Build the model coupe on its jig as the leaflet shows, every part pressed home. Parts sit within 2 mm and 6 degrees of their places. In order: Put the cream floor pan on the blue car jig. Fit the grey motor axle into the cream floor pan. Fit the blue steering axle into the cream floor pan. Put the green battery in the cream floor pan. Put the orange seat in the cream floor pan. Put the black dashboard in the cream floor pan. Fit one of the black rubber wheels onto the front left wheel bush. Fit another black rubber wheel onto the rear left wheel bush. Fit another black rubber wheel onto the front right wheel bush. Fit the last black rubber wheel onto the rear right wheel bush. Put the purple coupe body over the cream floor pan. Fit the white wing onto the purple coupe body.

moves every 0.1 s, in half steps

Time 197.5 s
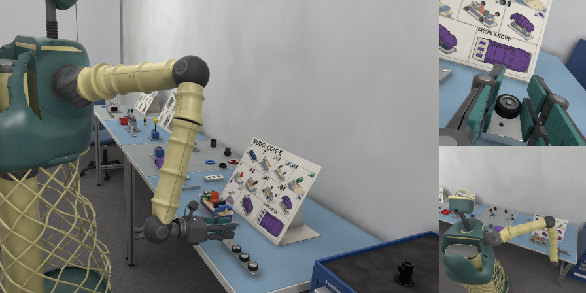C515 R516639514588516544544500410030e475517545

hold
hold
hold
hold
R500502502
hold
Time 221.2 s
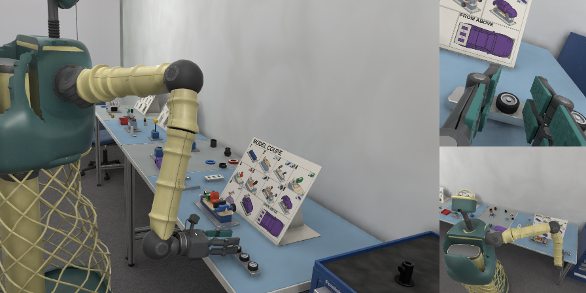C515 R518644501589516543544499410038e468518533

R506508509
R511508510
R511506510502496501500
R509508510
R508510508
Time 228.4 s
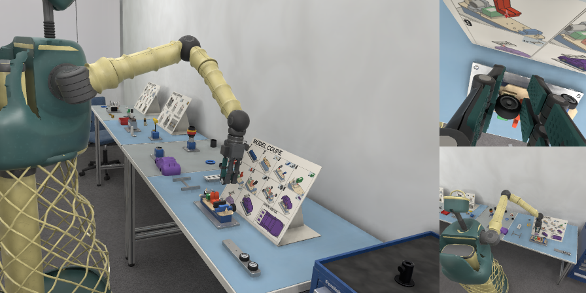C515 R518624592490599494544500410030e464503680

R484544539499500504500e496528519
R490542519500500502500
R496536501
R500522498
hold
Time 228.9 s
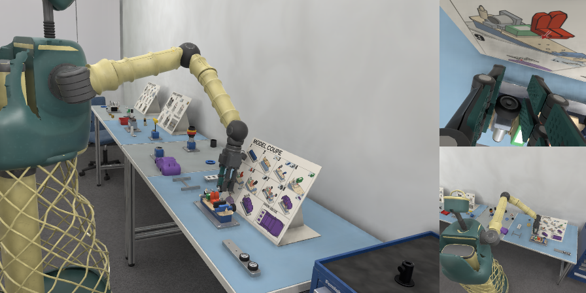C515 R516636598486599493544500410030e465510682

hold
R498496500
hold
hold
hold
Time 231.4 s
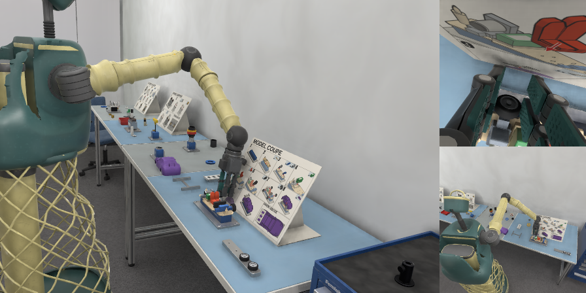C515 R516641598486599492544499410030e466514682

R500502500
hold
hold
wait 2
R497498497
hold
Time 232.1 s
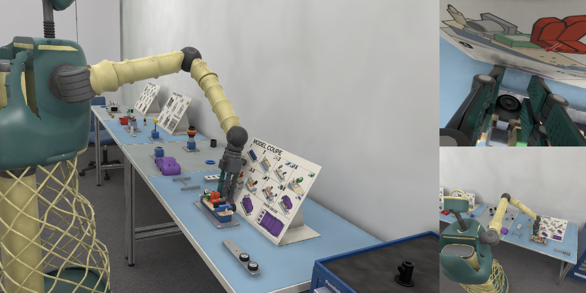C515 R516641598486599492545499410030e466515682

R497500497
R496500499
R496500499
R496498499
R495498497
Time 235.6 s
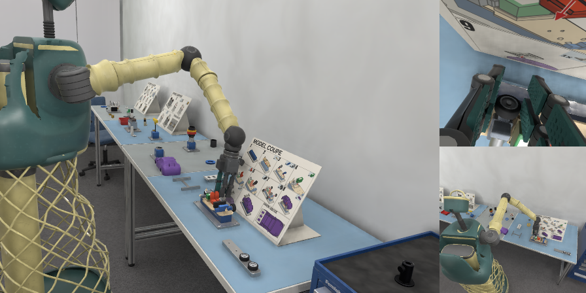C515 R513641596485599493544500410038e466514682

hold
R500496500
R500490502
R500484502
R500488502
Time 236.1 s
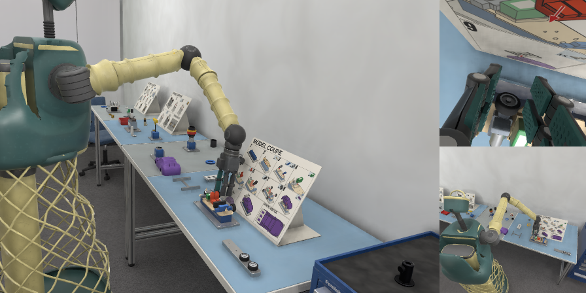C515 R514639596486599493544500410038e466513682

hold
hold
R502478500
R504454501
R503434497
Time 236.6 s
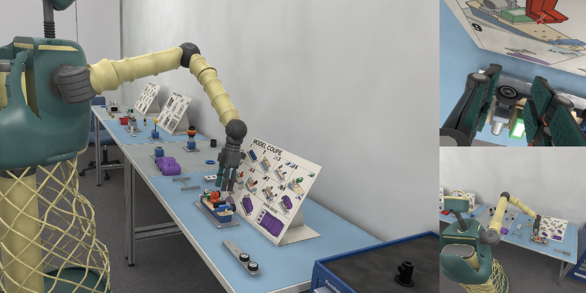C515 R514632596486599493544500410038e465510682

R502428489501500498500
R507440470506500488500
R512462446510500481500e517438441
R515480425513500476500
R512492413513500474500
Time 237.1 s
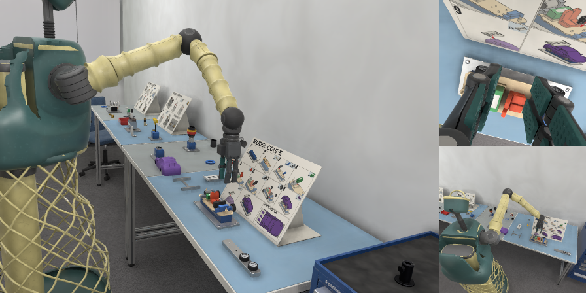C515 R517621583501600501544500410038e467495671

R512494409512500473500
R512492409514500472500
R512492411514500472500
R512496411514500470500
R510500411514500470500
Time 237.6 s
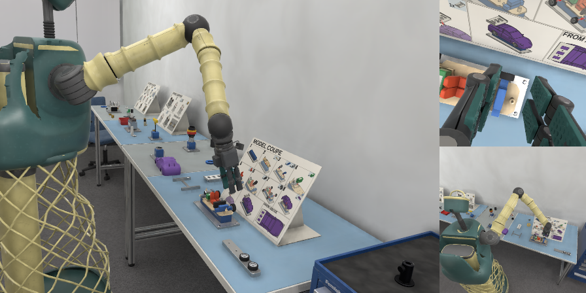C515 R521620558527595514544500410038e476483637

R509502414514500472500
R506508419514500472500
R502514419514502470500
R498518420514502470500
R496520423514500470500
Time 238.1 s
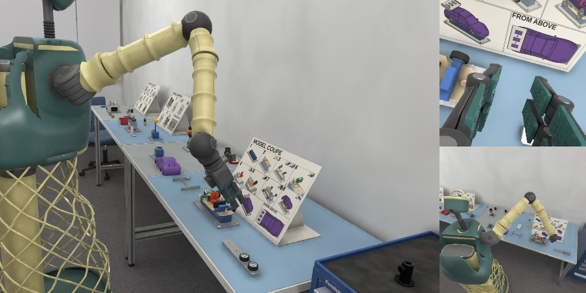C515 R522623535551582526544500410038e479483600

R498522422514500470500
R498526422514500470500
R498526422514500470500
R498526422514500470500
R496524423516500472500
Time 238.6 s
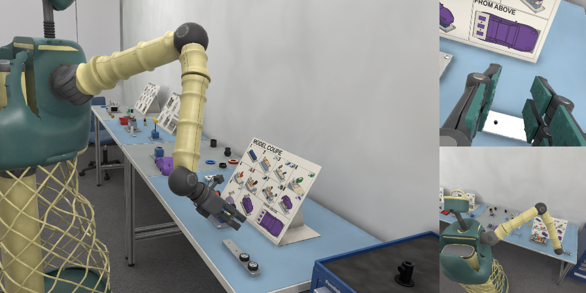C515 R522630515569563534545500410038e478495565

R497520425516502472500e473560383
R497518427514502470500
R496518429514500470500
R496518437514500470500
R494518450514500470500
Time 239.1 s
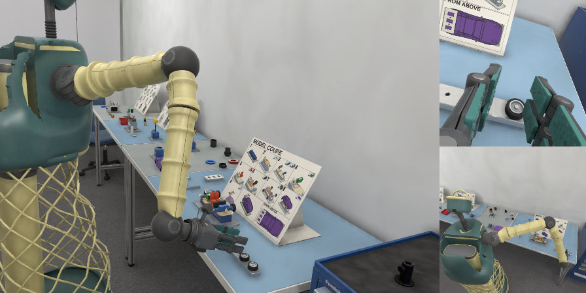C515 R523639492584535542545501410038e470512537

R496518474512502471500
R500514498511502475500
R501506512508500480500
R496500517505500486500
R490492519502500491500
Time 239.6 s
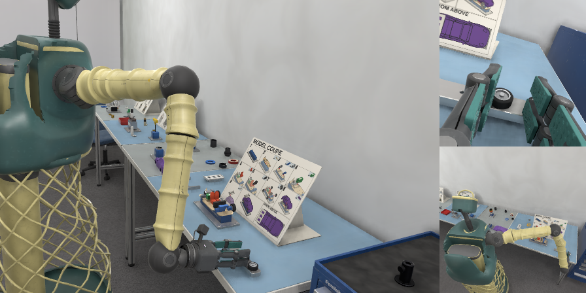C515 R525645488589516543543501410038e465522528

hold
hold
R485492524
hold
hold
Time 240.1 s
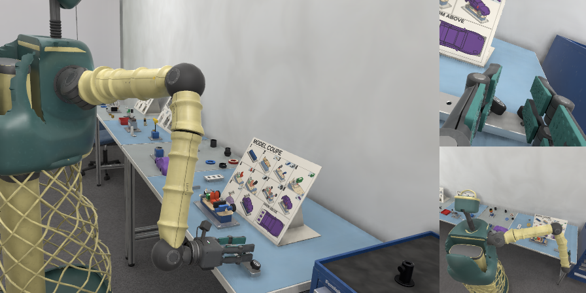C515 R528640486589513544545495411038e467518531

hold
hold
hold
hold
R470506511503504505500
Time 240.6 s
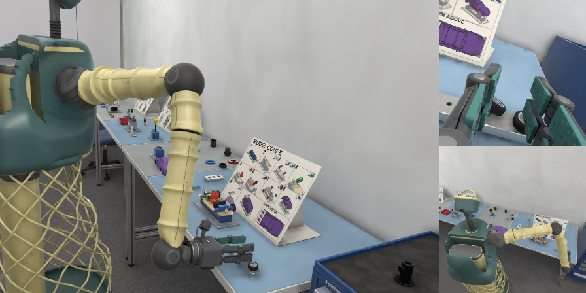C515 R528640486589513543544495410038e467518531

hold
R468520522
hold
R467526526508502506500
R467520526
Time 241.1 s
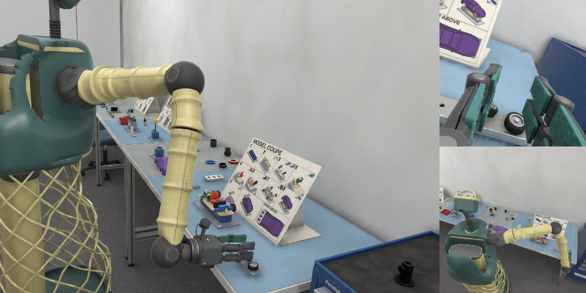C515 R528638484590513542543493410038e467517531

R465512527
R464502529508502508500
R464498529508504508500
R466502529507506511500
R468508528506512515500
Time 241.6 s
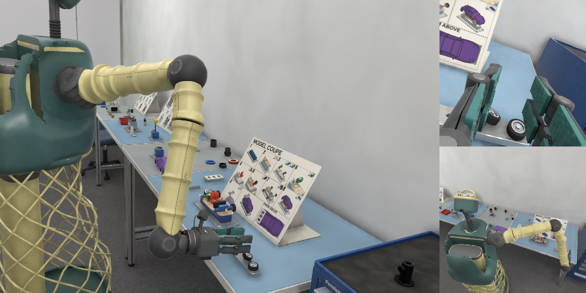C515 R526633486591516539540495408038e468513535

R470516528506514517500
R473518527506514517500
R475518524506516517500
R479514523506516515500
R483512523504514516500
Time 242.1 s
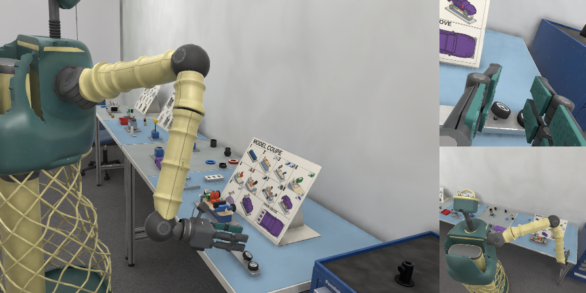C515 R523633489593526525526501403038e470506541

R484512520504514516500
R486512518504514516500
R488510517504514516500
R491506514501512514500
R493504514501512512500
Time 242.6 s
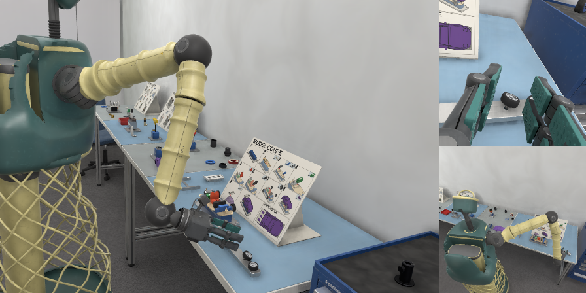C515 R520634492592538513512504401038e471499548

R499504513501512512500
R496506511501514512500
R496504511501514512500
R497506513501514514500
R499506513501512514500
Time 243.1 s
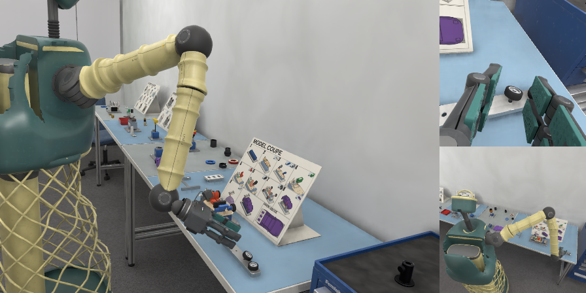C515 R519634495588548500497505400038e473493555

R496506511501512512500
R496506509501514512500
R498504511501514514500
R498506511501514514500e501526479
R498506509501514512500
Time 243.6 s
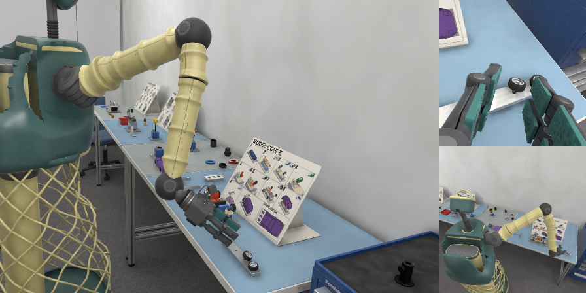C515 R518634497581558489483504402038e473488562

R497506507501514512500
R499504506501512512500
R501506506502510510500
R500508502502508508500
R500508498
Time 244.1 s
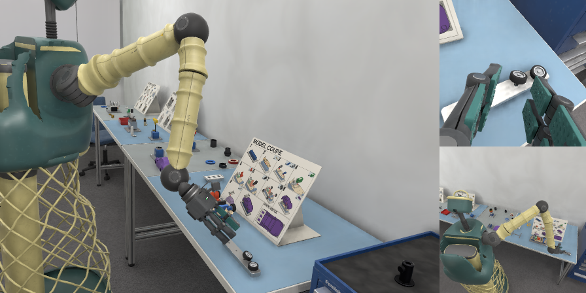C515 R517633499574564482473503404038e474486566

R501508498500502502500
hold
hold
hold
hold
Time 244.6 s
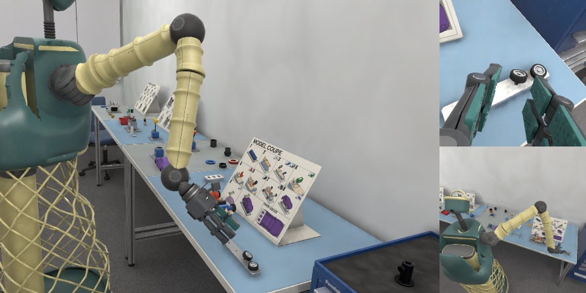C515 R517634499574565481473503404038e474488564

hold
hold
hold
hold
hold
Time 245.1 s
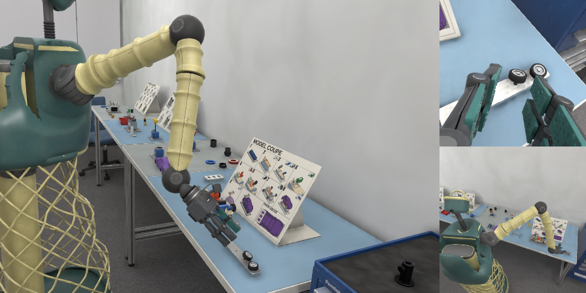C515 R518635498574565481473504404038e474490563

R499494504
B500500498
R498494509 B500500497
R498494511 B500500496
R499494515500498500500 B500500495
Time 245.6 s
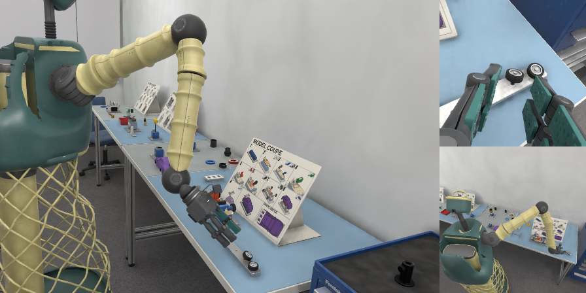C515 R517635497573565481472504404038e473488564

R502494518 B500500493
R505494519500498498500 B500500492
R507496521 B500500491
R510498524498496500500 B500500490
R513498530 B500500489
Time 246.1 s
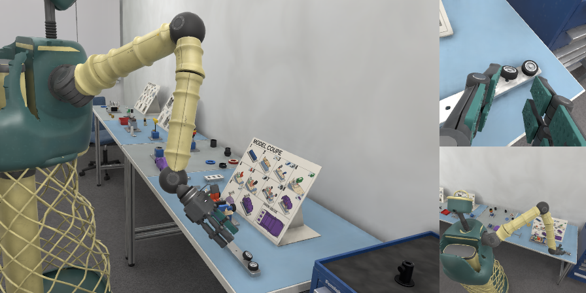C515 R516634495573565480471503404038e472486562

R516498533500496500500 B500500488
R518500533502494500500 B500500487
R520502534 B500500486
R525502535500496500500 B500500485
R528502539500494500500 B500500484
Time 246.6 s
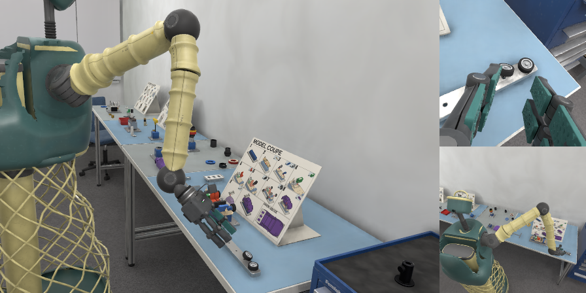C515 R514634494573565479470503405038e469485558

R528504541500492500500 B500500483
R530504542500494500500 B500500483
R533504544500494500500 B500500482
R535504545500492500500 B500500481
R536504547502492500500 B500500480
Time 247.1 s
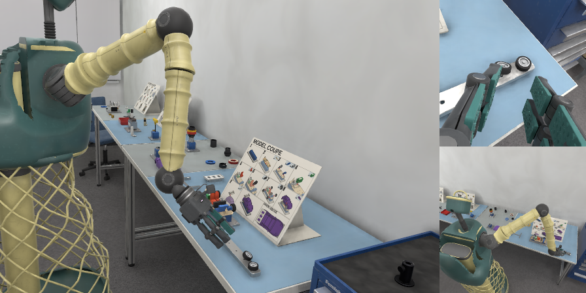C515 R513634493573564479470503405038e465485552

R538504549502492500500 B500500479
R539504551500492500500 B500500479
R539502554500492502500 B500500478
R541498560500492500500 B500500478
R539494563500492500500 B500500477
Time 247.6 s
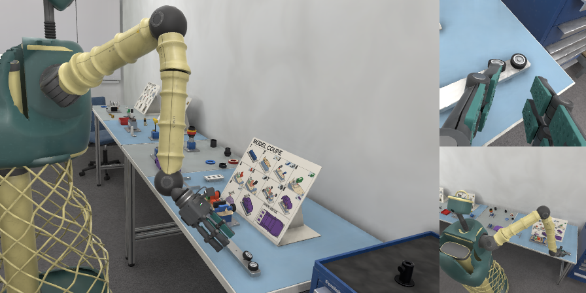C515 R513635490573565478469503405038e461485546

R538494567500490500500 B500500477
R538496567500490500500 B500500477
R543496568500490500500 B500500476
R545498568500490500500 B500500476
R545498568500490500500 B500500476
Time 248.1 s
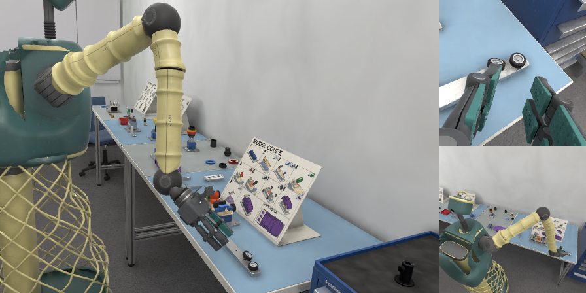C515 R512634490573565478469503405038e456484543

R546500565500490500500 B500500475
R548500563500490500500 B500500475
R548502563502490500500 B500500476
R547500569502490500500 B500500476
R546496571500490500500 B500500476
